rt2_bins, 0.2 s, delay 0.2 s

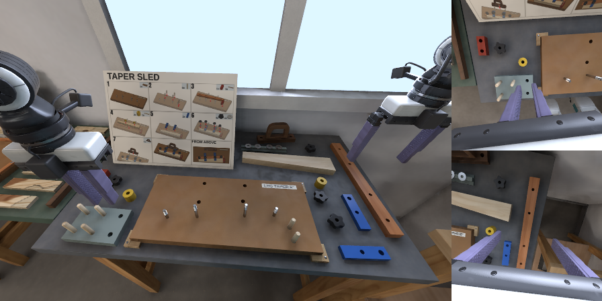R 502 -403 112, 0 0 -100, 0 -100 0, 128. L 355 283 104, 0 -1 -100, 5 -100 1, 26. Base. Camera 153 3 440, 74 3 -67, 3 -100 0

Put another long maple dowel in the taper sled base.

0 128 128 128 128 128 128 0 128 134 121 128 128 128 204 128 128 128
